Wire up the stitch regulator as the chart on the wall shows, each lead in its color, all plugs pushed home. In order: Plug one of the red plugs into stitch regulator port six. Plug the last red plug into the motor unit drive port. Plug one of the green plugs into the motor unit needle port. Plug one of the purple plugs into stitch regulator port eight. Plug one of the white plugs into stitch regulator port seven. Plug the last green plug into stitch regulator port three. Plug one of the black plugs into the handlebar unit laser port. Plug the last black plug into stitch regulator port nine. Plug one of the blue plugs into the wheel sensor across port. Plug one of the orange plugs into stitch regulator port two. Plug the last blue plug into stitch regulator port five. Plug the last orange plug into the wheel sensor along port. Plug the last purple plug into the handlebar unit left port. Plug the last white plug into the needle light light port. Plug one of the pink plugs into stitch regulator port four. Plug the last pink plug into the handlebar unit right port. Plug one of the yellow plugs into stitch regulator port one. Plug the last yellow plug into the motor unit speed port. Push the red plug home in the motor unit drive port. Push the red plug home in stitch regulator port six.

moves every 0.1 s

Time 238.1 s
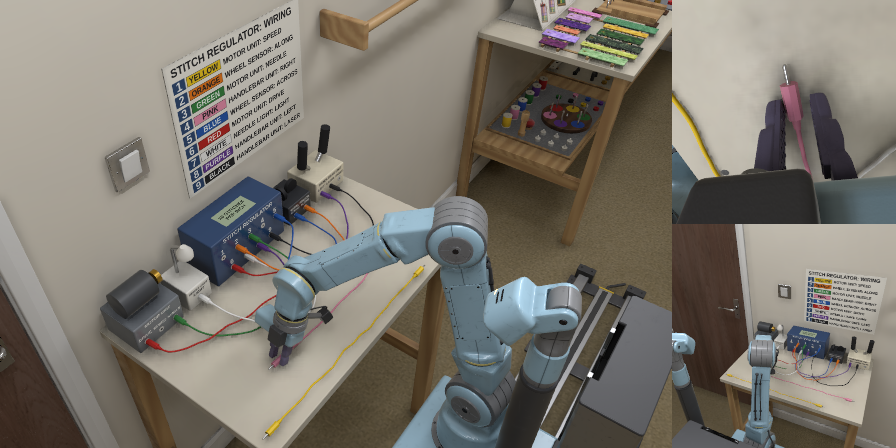C542 R470772442479595477426500567020e550681443

hold
hold
R500500500501500499480
hold
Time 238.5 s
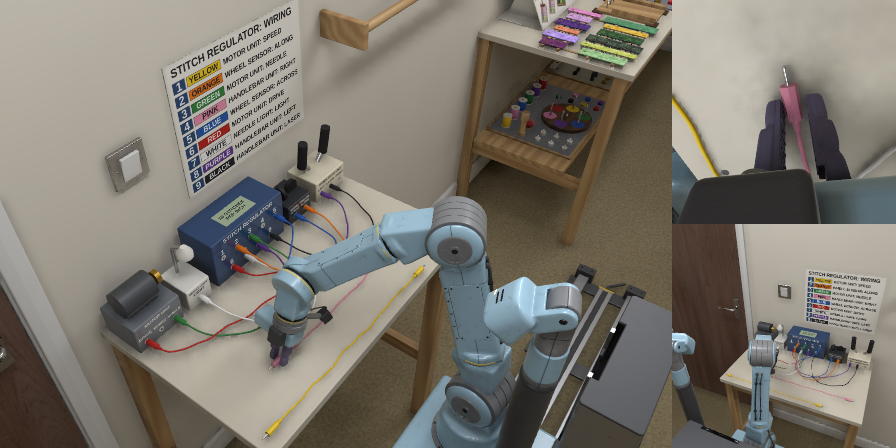C542 R470772442479595477426500567013e550681443

R500500500500500500500
hold
hold
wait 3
R500497500
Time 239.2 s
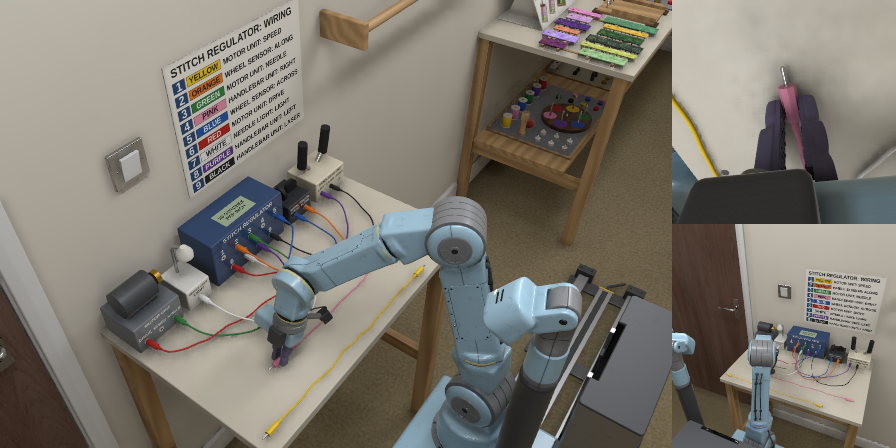C542 R470772442479595477426500567012e550681443

R500493500
R499486500
R498480502500501500500
R496475504500502500500
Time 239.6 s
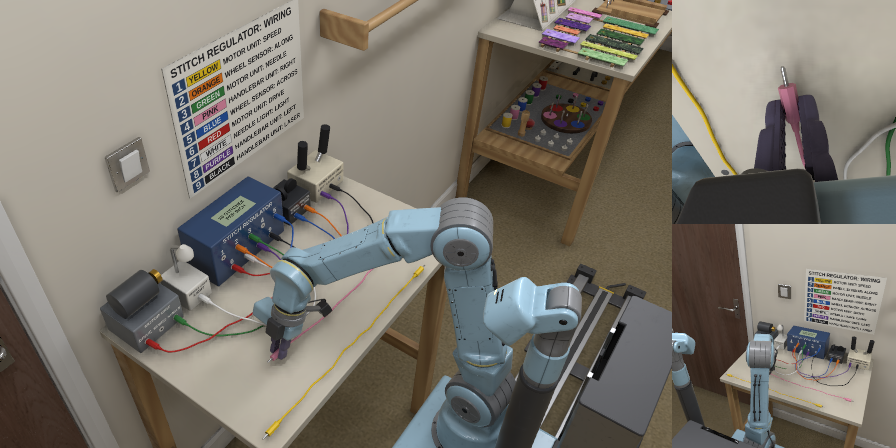C542 R469765443479595478427500568012e552680441

R493472508500504500500
R487473514500509500500
R482474520500514500500
R481480523500516500500
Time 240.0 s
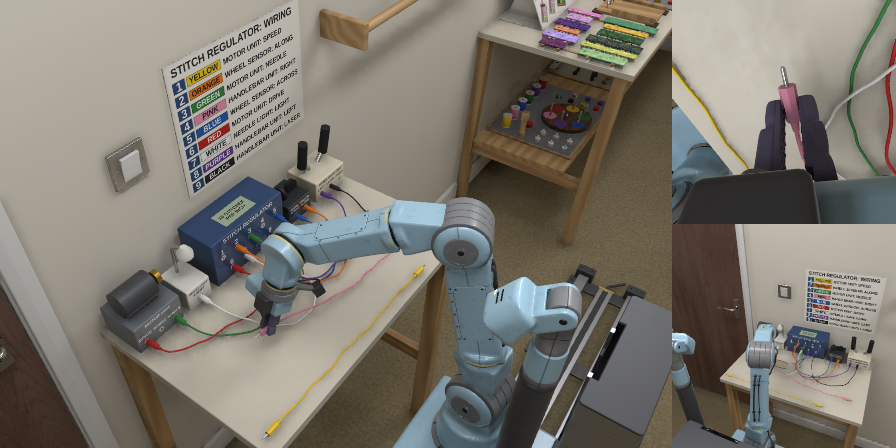C542 R463753450476595481438500579012e552680441

R481483525500517500500
R483486525500517500500
R485489525500517500500
R488492524500518500500
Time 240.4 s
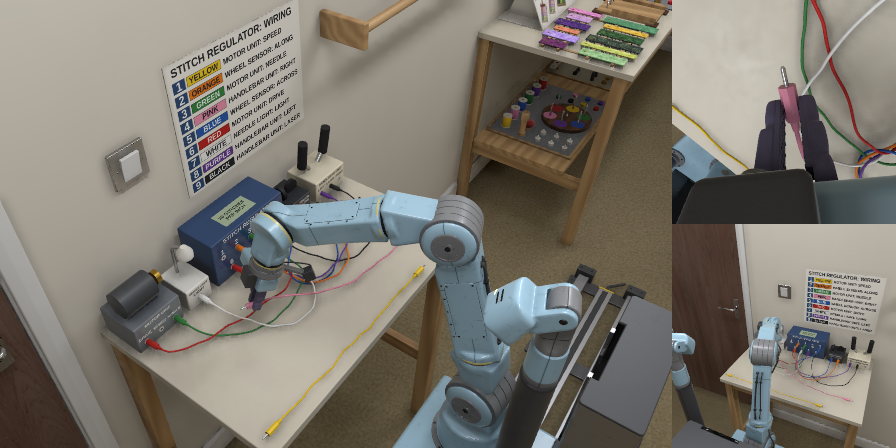C542 R456747461472595488461500592012e548682445

R492494523500518500500
R495495523500517500500
R498496525500517500500
R501496525500517500500
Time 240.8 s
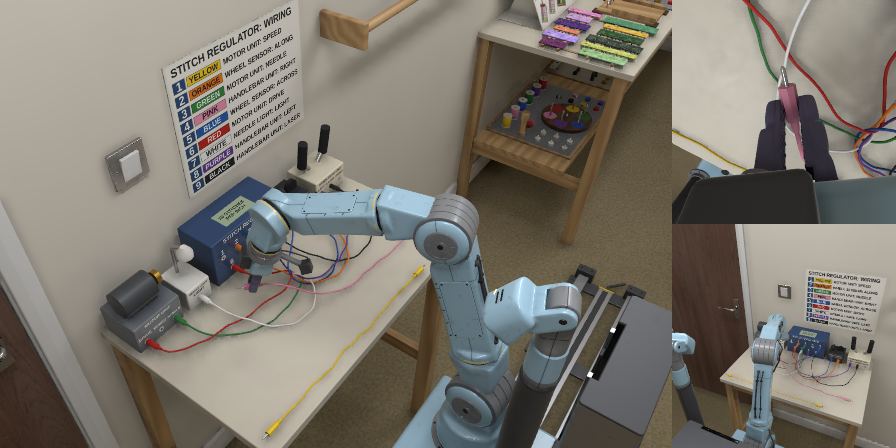C542 R455745472470595496486500599012e546683447

R503496526501518500500
R504498527501517500500
R506499527500517500500
R508498530500517500500
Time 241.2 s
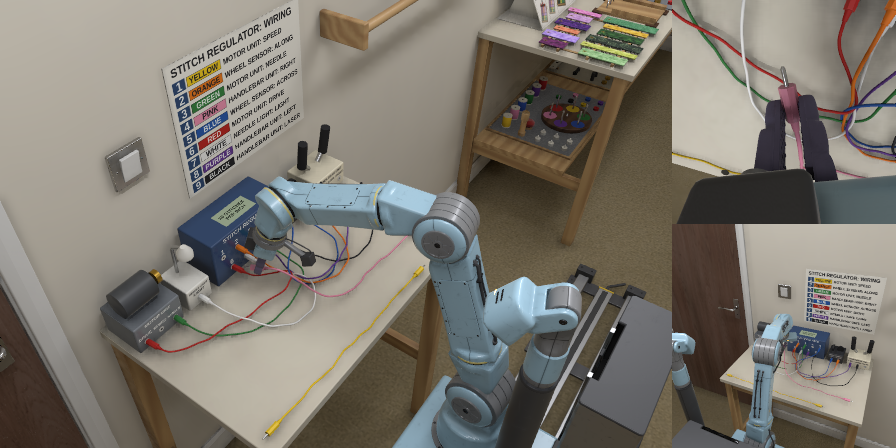C542 R457744484470595504513500599012e546683448

R509497530500517500500
R510498533500517500500
R511500534500517500500
R513502535500517500500e501502510
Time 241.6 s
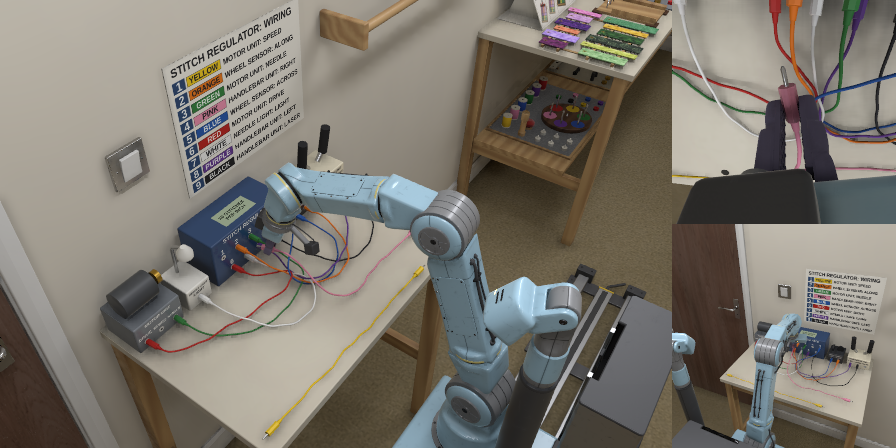C542 R462744496471595511535500594012e546683450

R514505536501517500500
R514509536501516500500
R513513533500514500500
R506515530500510500500
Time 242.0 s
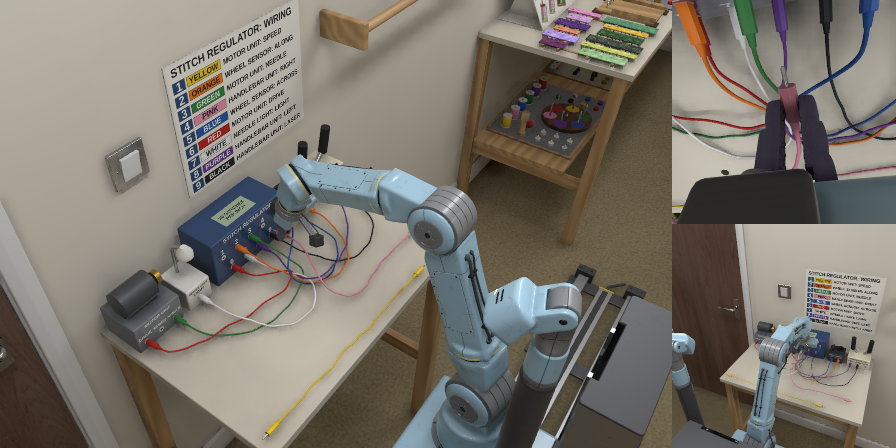C542 R468748513475595518558500581012e545685455

R496516524500505500500
R489514518
R487511512
R489507507
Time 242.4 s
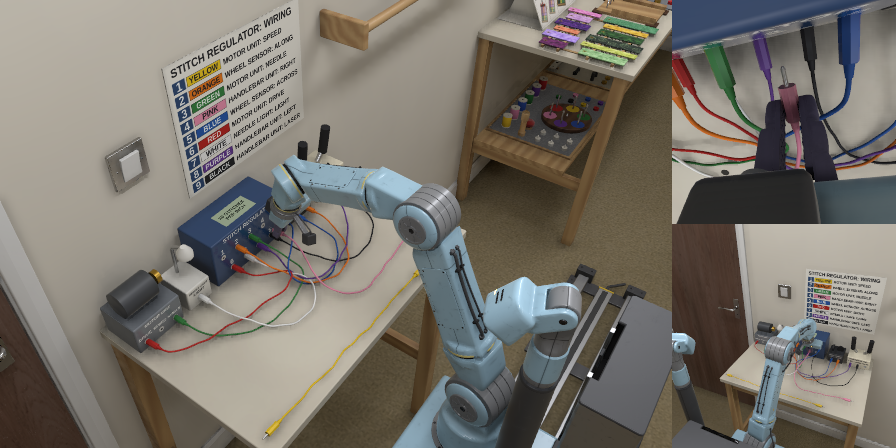C542 R464754520475595519560500580012e540688461

R493504505
hold
hold
R500500500
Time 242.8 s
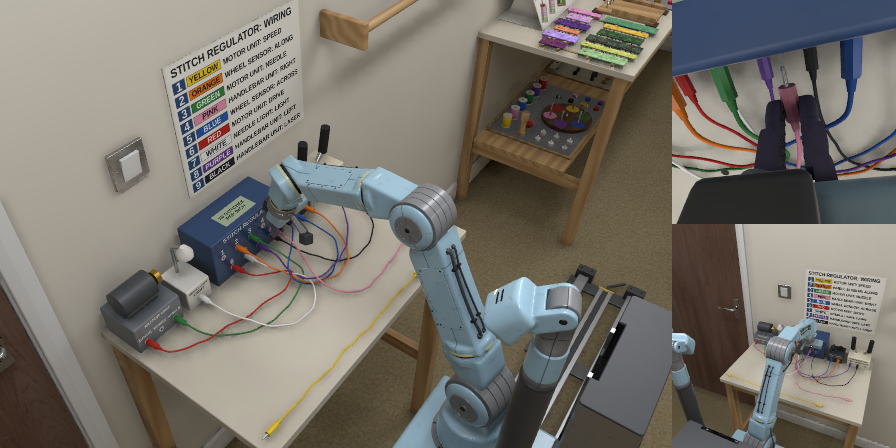C542 R463754521475595519560500580012e538689462

hold
hold
R499501501
R497501503
R496501503
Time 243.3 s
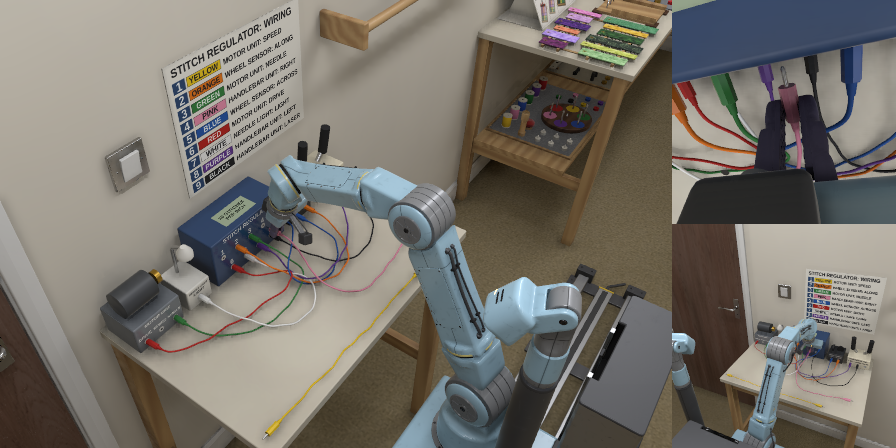C542 R462755522475595519560500580012e538690463

R496501503
R496501503
R496501502
R497500502
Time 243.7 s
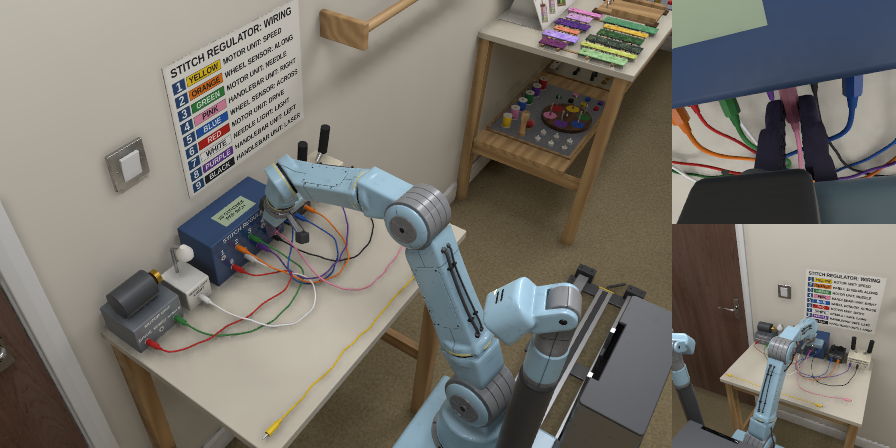C542 R460755523475595519560500580012e536691464

R497500503
R496501503
R497501503500501500500
R497501503
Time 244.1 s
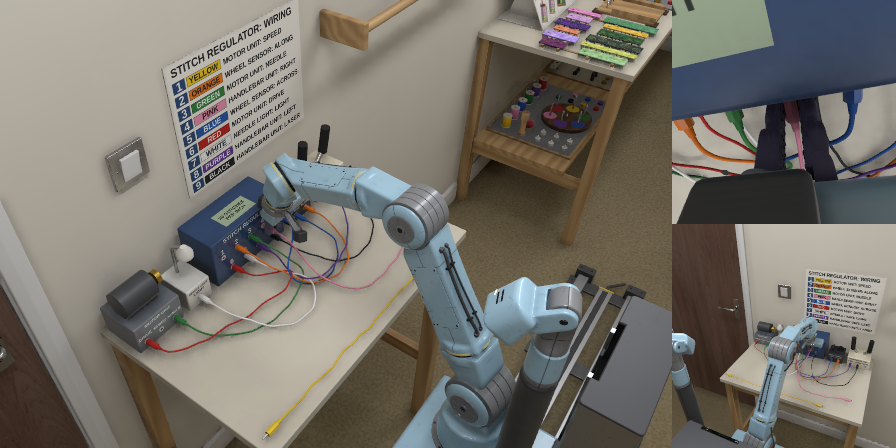C542 R459755524475595519561500580012e535692465

R497502503
R497502503
R496502504
R496502504
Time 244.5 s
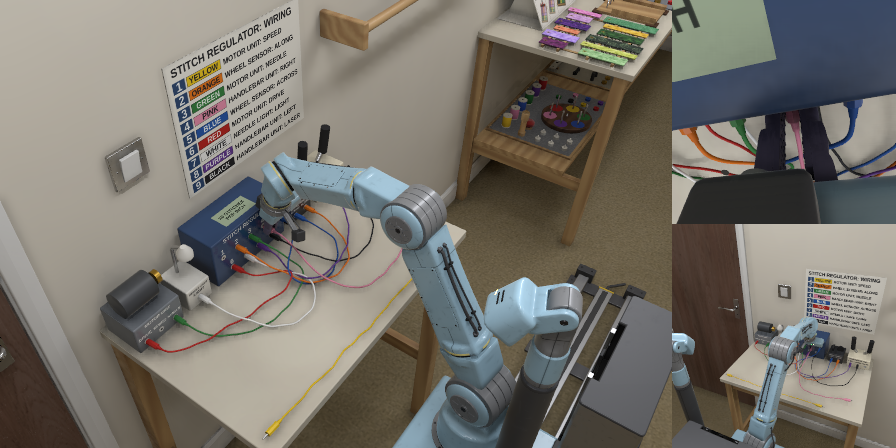C542 R459755525475595519561500579012e534692466

R495502504
R495502504
R496502504
R497502504
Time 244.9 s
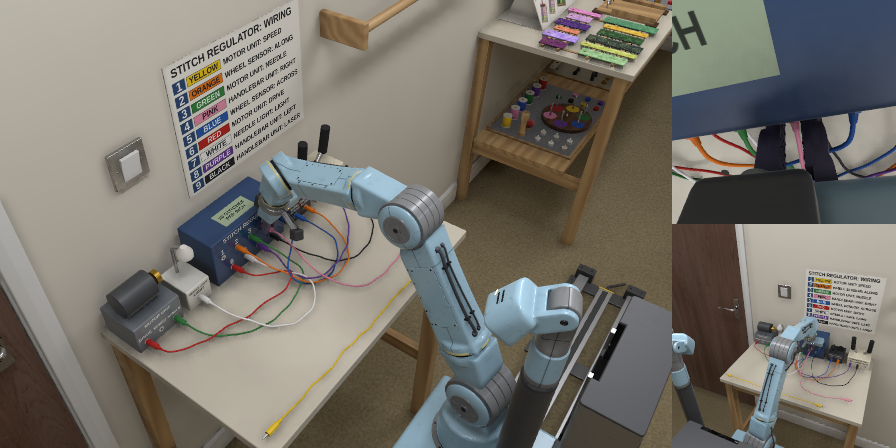C542 R458755525476595518561500579012e533693466

hold
hold
R498502502
R500502501
R501501500
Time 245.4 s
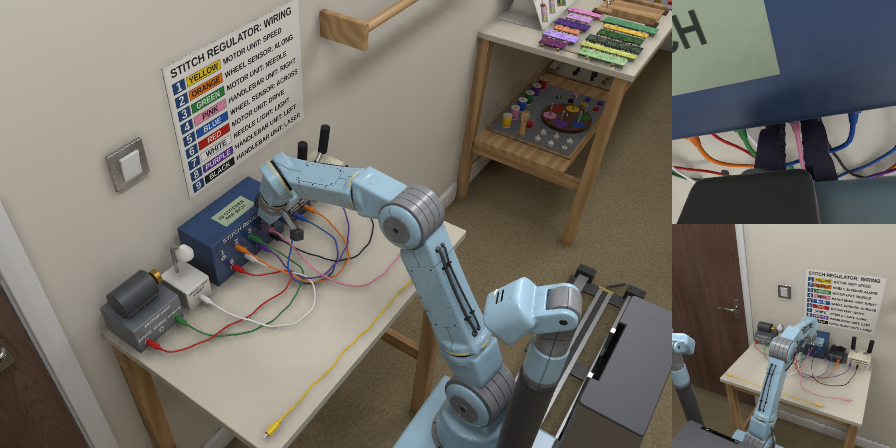C542 R458755525475595519561500579012e534693466

R502501500
R502501499
hold
hold
R501501499500500499515
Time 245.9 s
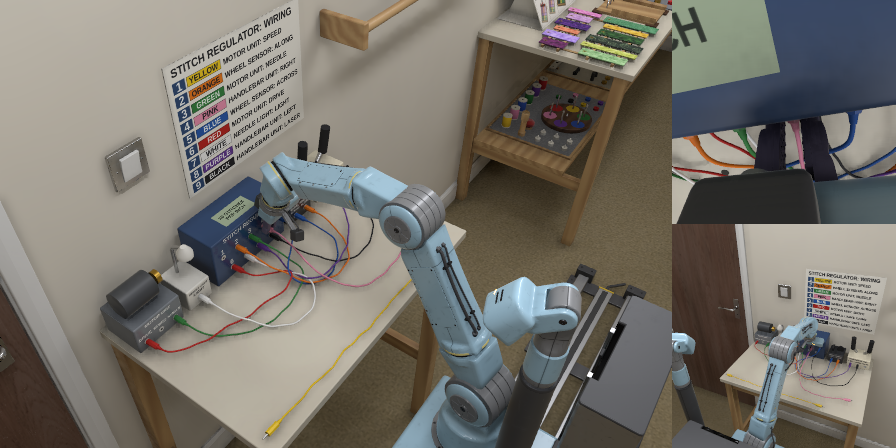C542 R458755525475595519561500580012e534692466

R501501499500500499508
hold
hold
hold
hold
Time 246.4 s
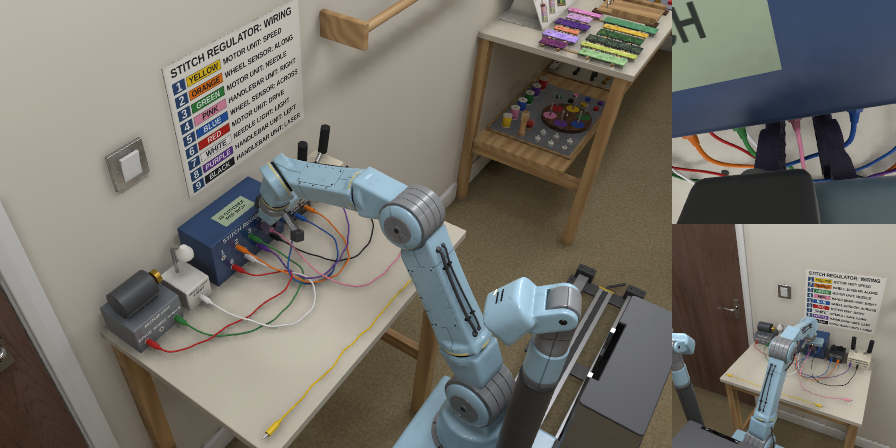C542 R458755525475595519561499580020e534692466

R501497500
R502492499
R504485497
R507481496
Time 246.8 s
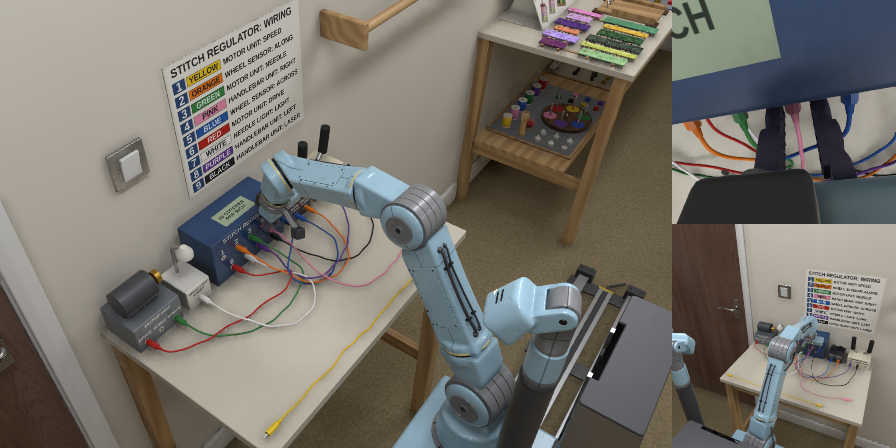C542 R459752524476595519561499580020e535692465

R516480494499503500500
R525483494499507500500
R531487499500511500500
R535493505500515500500
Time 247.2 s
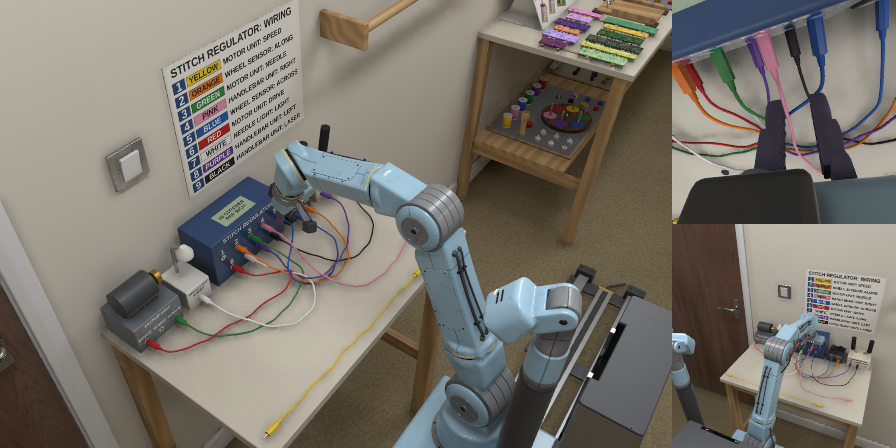C542 R469744522477595521568500573020e542687459

R537497508500517500500
R536498507500517500500
R535500506500516500500
R536502507500516499500
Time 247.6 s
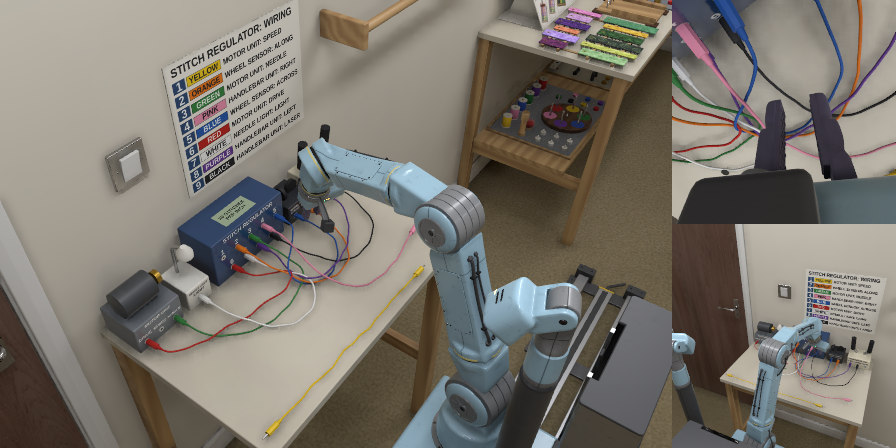C542 R485744525483595526584500554020e549683454

R537502508500517499500
R536503508500517500500
R536503507500517500500
R535503507500516500500
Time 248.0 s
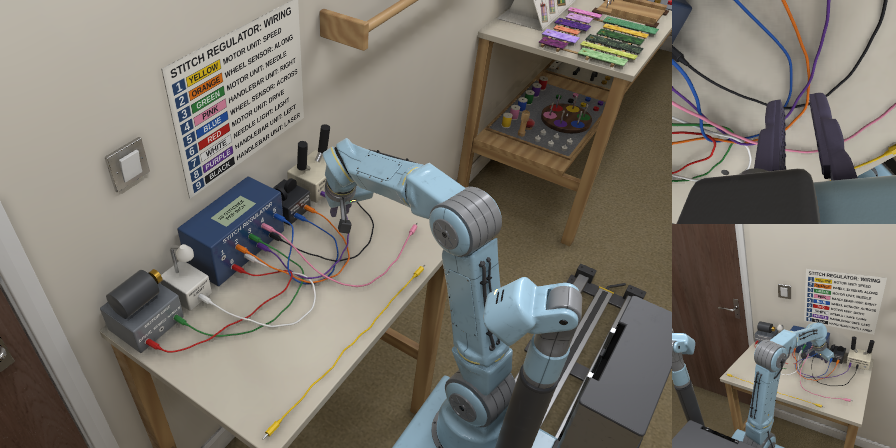C542 R501745528490595530595500530020e555681450

R535504508500516500500
R534504508499516499500
R534506509499517499500
R532507509500517500500
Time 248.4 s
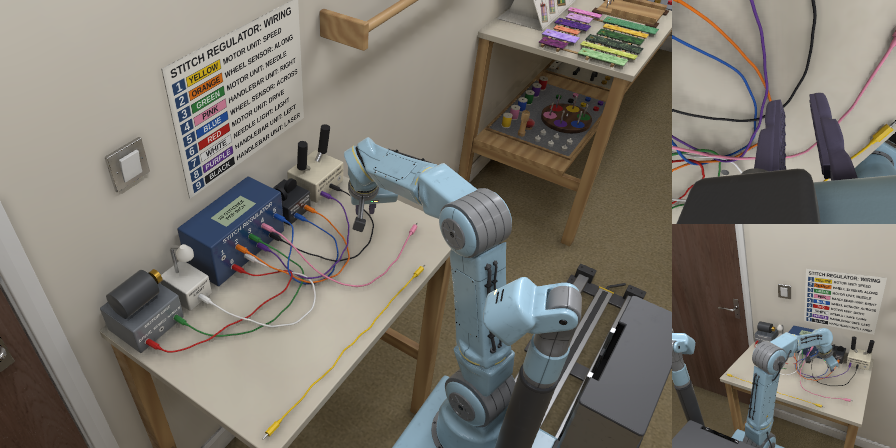C542 R514746531497595530600500509020e559680448

R532507508500517500500
R531508507500516500500
R530512507500516500500
R529515506500516499500
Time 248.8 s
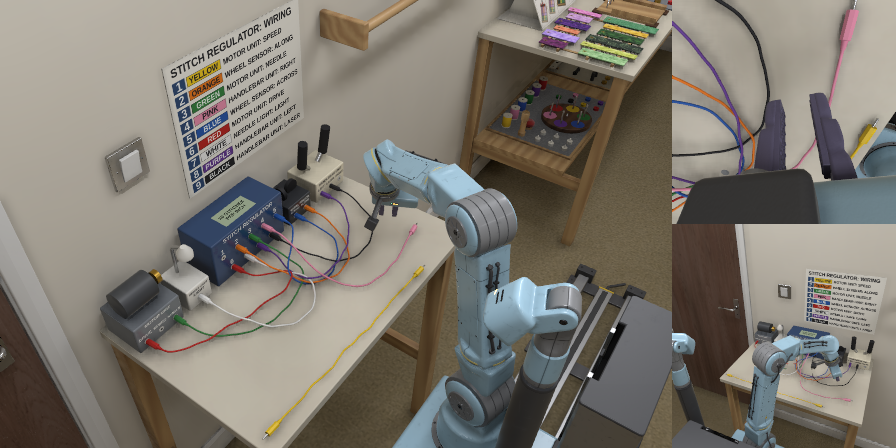C542 R530751534505595530598501480020e560680448

R526517505500516499500
R523517505500514500500
R518515505500511500500
R514513504500509500500
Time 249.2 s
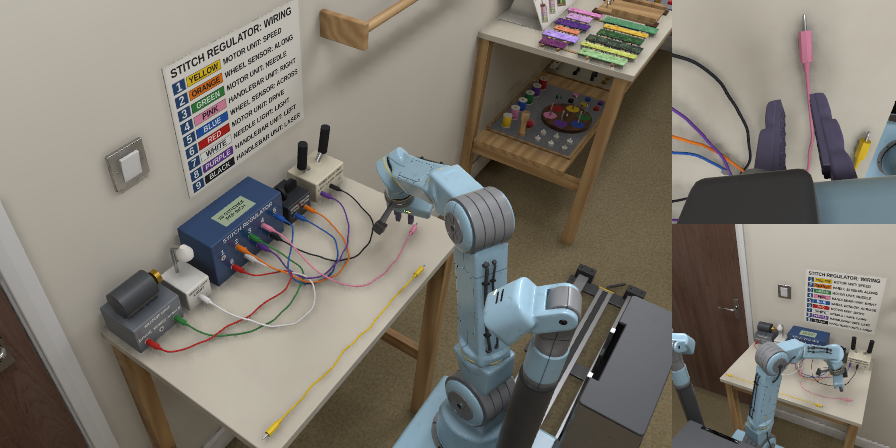C542 R540758537512595528592500460020e560681450

R509509503500506500500
R506505502500504500500
R504502501
hold
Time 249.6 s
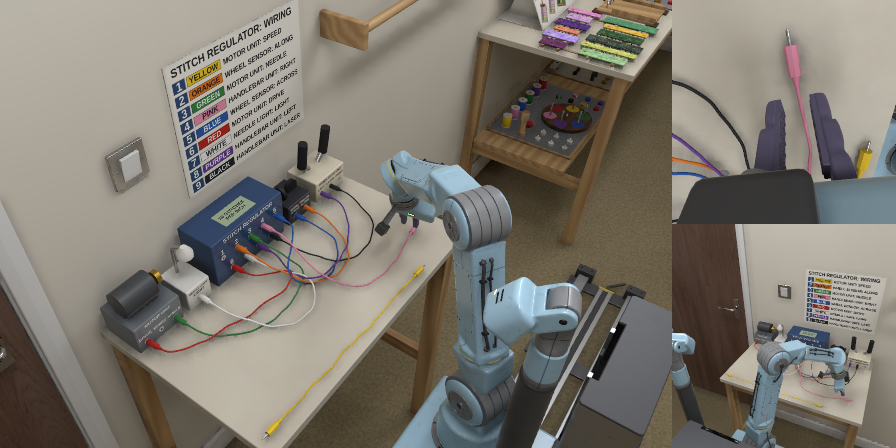C542 R543761537514595527589500454020e560681452

hold
hold
R500501500
R500502501
R500504502
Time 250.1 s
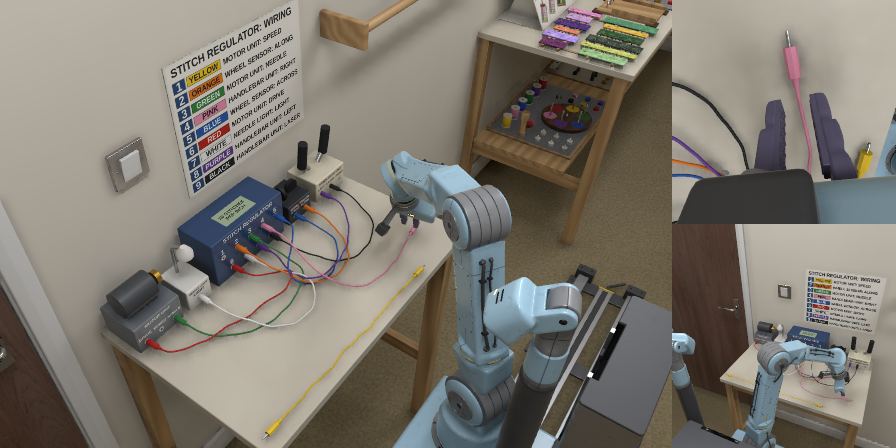C542 R543761538514595527589500454020e560681452

R501505502
R501505502
R501505503
R501505503
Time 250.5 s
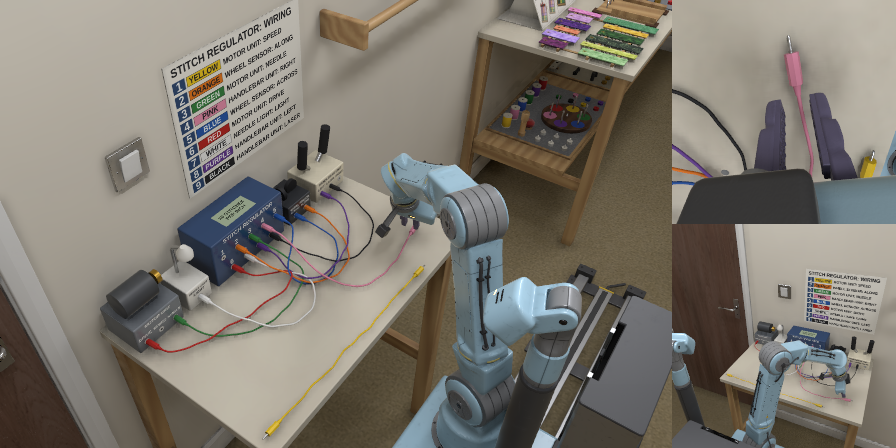C542 R544764539514595527589500454020e559682453

R502505502
R502505502
R502505503500501500500
R501505503
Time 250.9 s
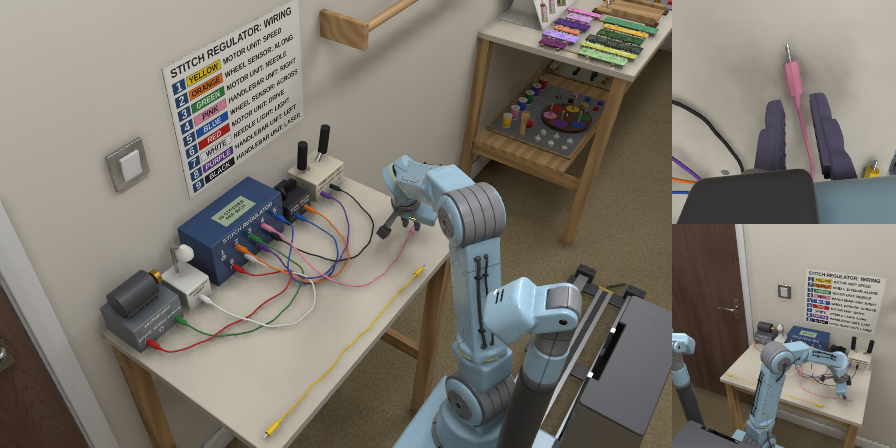C542 R545766540514595527588500453020e558682455

R501505502
R501506502
R502505502
R502505502
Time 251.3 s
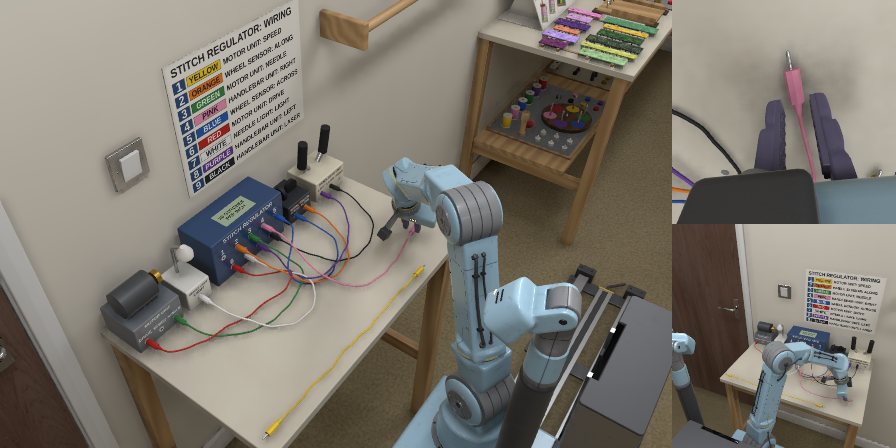C542 R545768541514595527588500453020e557683457

R501505502
R501505502
R502505502
R502505502
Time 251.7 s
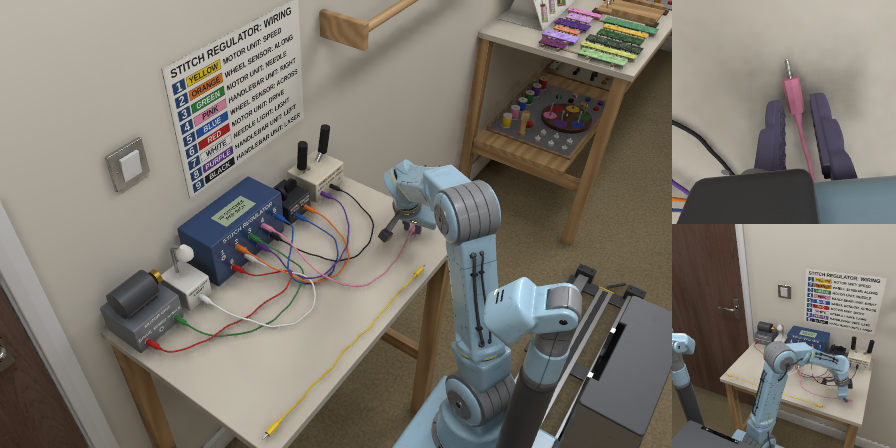C542 R546770542514595527588500453020e557683458

R501505501
R501504501
R501504501
hold
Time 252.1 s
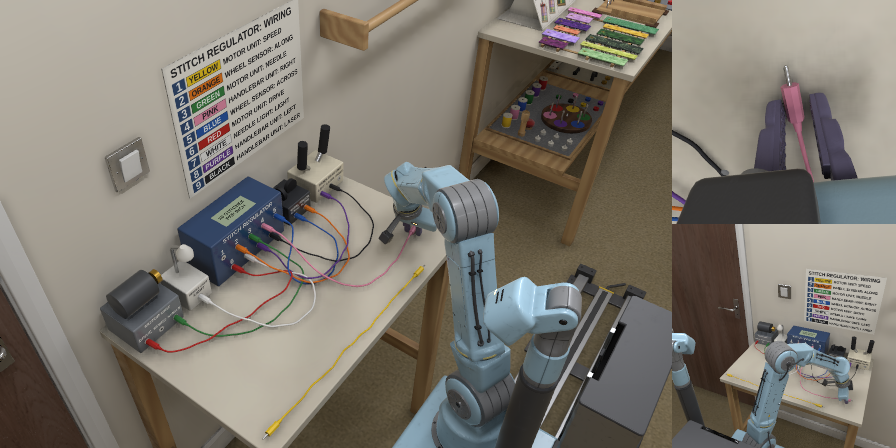C542 R546772542514595527588500453020e556683459

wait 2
R500500501500500500490
R500500501500500500490
R500500500500500500480
hold
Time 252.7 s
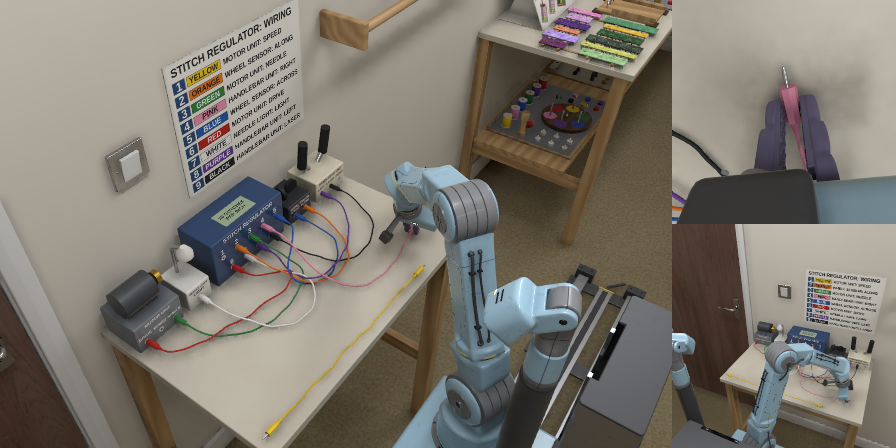C542 R546772542514595527588500453012e556684459

hold
hold
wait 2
R500497500
R500493500
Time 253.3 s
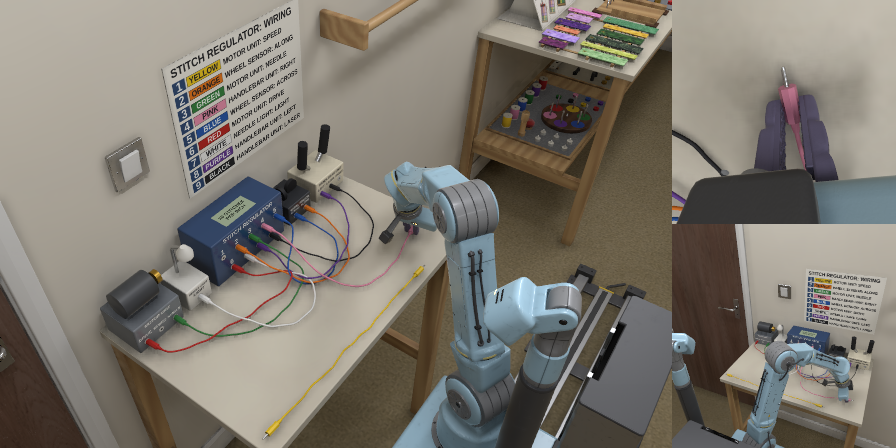C542 R546772542514595527588500453012e556683459

R500487501
R499482502500498500500
R498476503500495500500
R497471505500493500500
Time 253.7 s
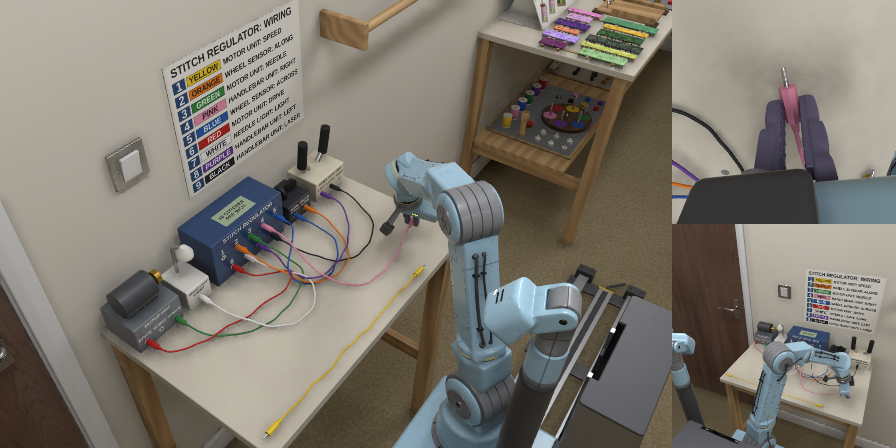C542 R546764543513595527590500457012e558682456

R491470509500489500500
R486472513500485500500
R483476516500483500500
R484482515500483500500
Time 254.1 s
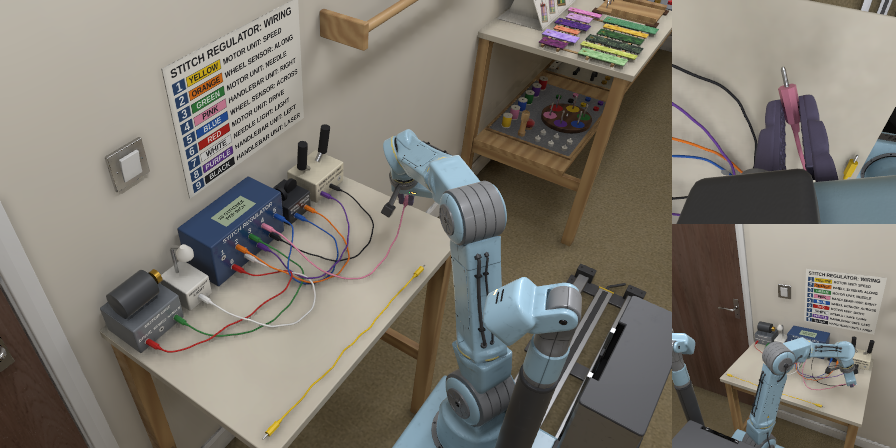C542 R541752548507595530597500476012e559682457

R484488516501483500500
R485492516501483500500
R486497516500483500500
R488500515500483500500
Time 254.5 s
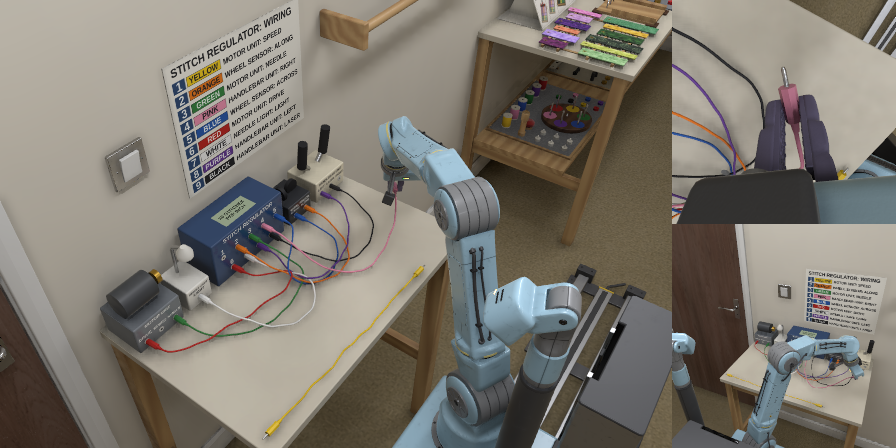C542 R534748555500595531600500502012e557684462

R489501515500482500500
R488501514500482501500
R489502514500483501500
R489502515500483500500
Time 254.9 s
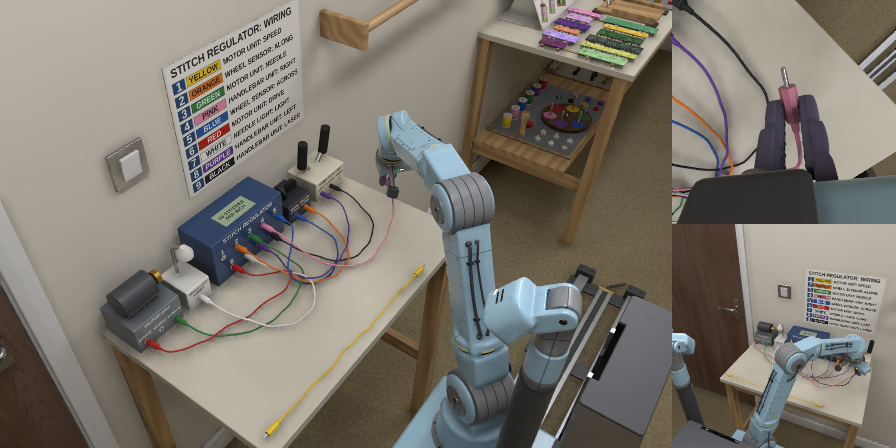C542 R529748562491595529596500529012e557687469

R489503515500483500500
R489503515501483500500
R489504515501483501500
R488505515500483501500
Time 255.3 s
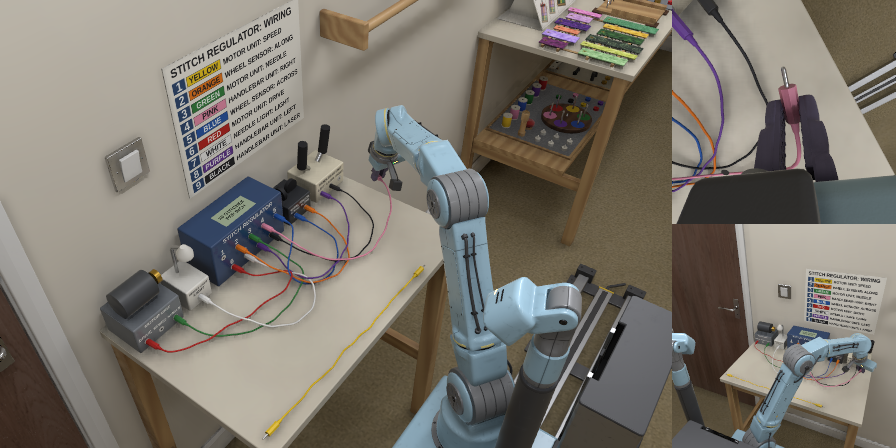C542 R524750568484595526585500553012e556691477

R489510515500483500500
R488516514500483500500
R488521514500484500500
R487524516500485500500
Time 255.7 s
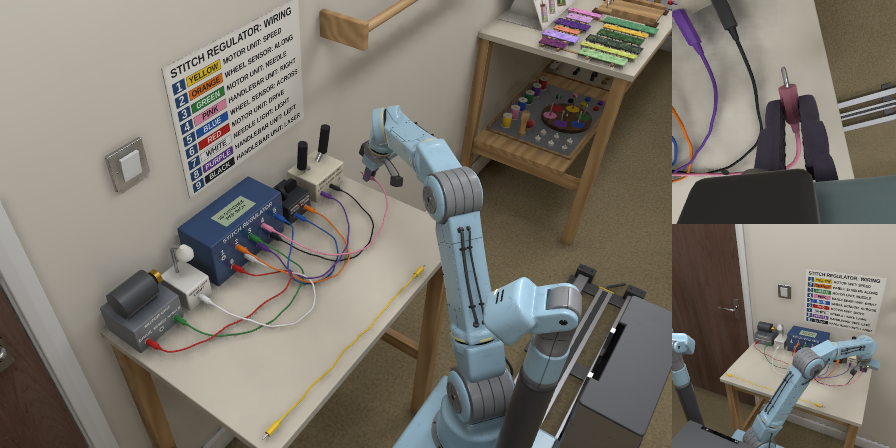C542 R519756575478595521569500573012e556697487

R484524516500490500500
R482522514500495500500
R483517512
R487513510
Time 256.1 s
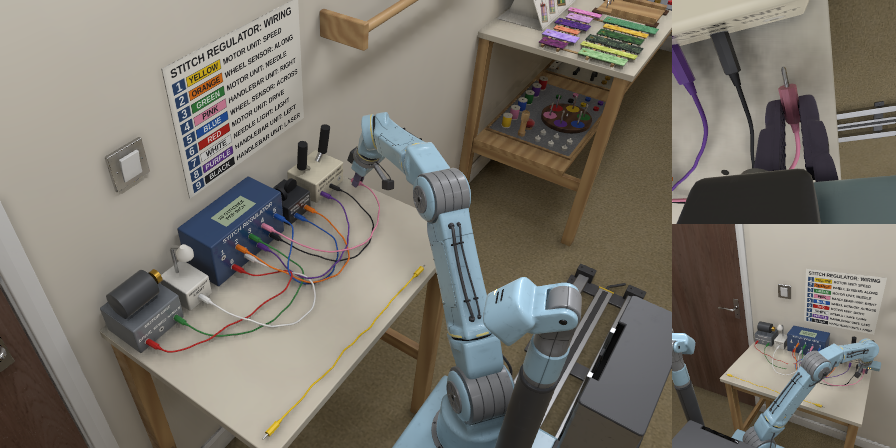C542 R512766581476595518561500579012e552705496

R491509507
R494505504
R497502502
hold
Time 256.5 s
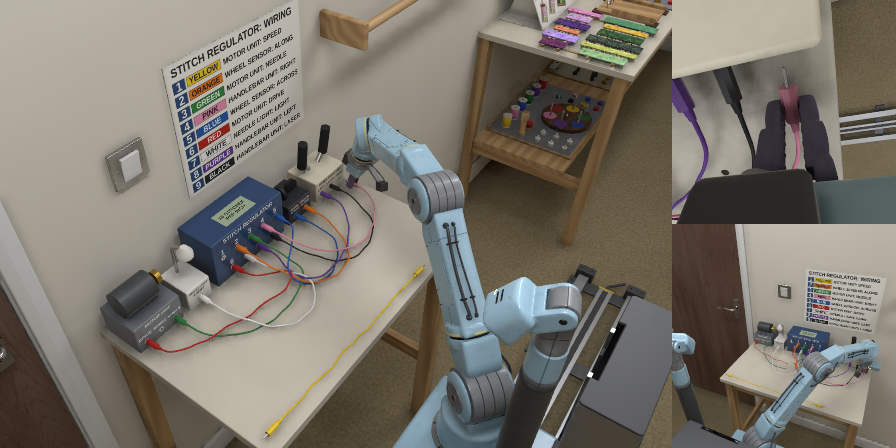C542 R509768584476595519561500579012e551708499

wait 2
R499500501
R497500502
R496500502500499500500
R496500502
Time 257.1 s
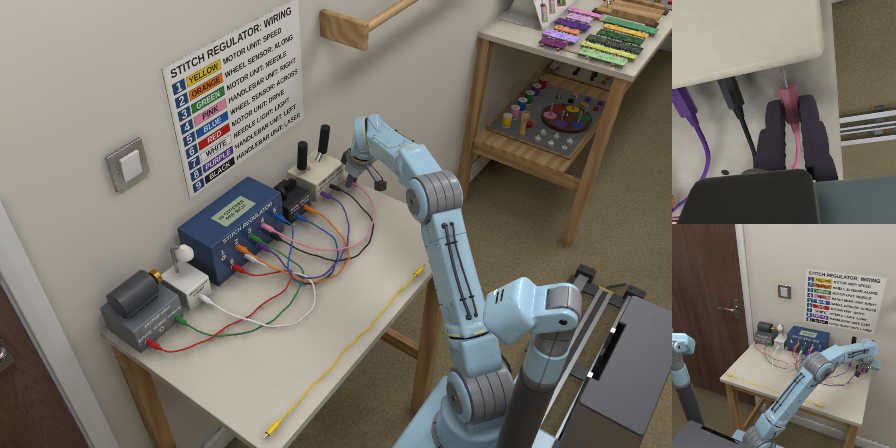C542 R508768584476595519561500580012e550709499

R496500502
R497501502
R497500502
R497500503
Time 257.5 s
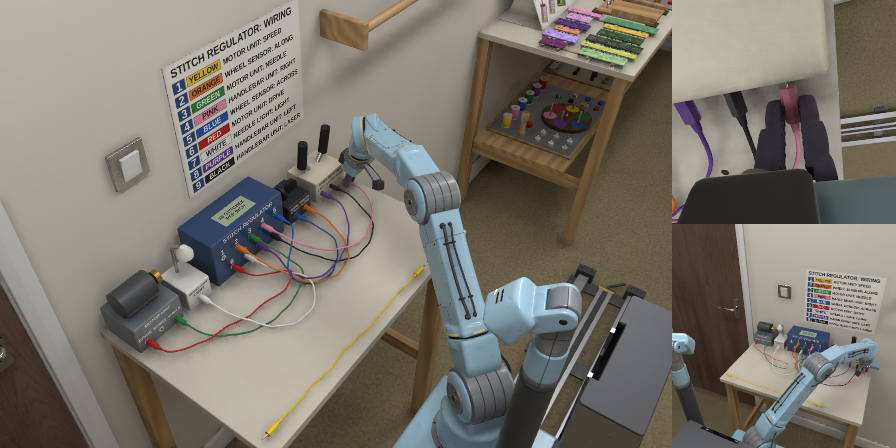C542 R507769585476595518560500580012e549710500

R497500502
R497501502
R497501502
R496501503
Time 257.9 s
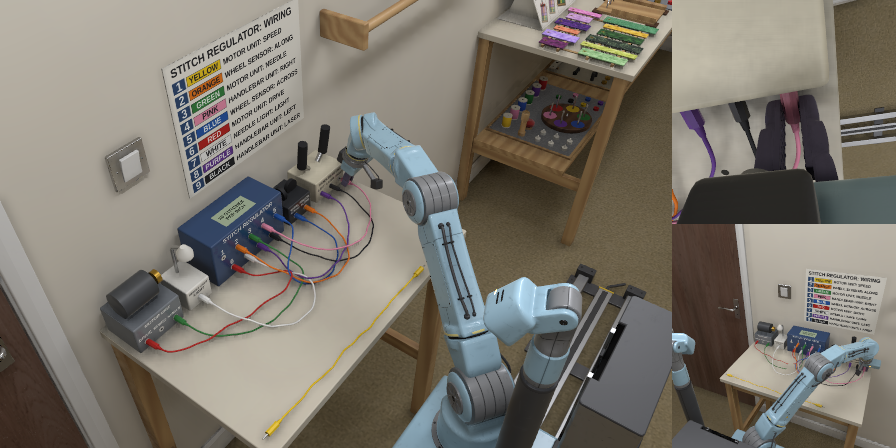C542 R506768586476595518560500580012e548711501

R496501503
R496501503
R496501503
R495501504
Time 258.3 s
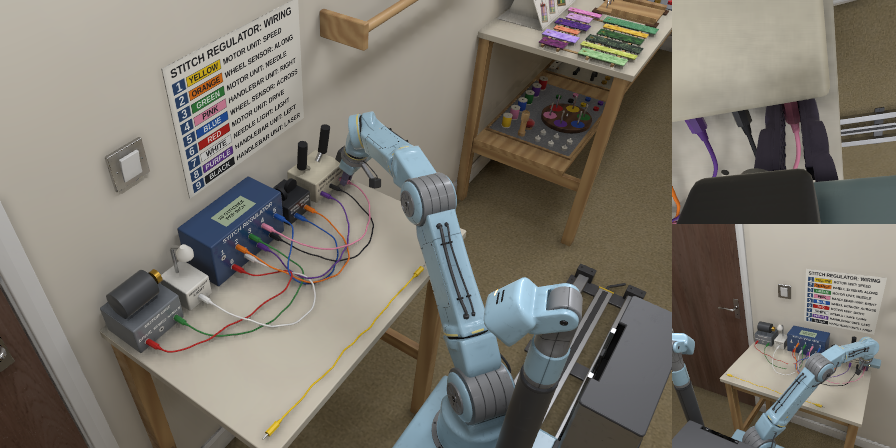C542 R505768586476595518560500580012e547712502

R495501504
R495501504
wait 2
R497501503501500501500
hold
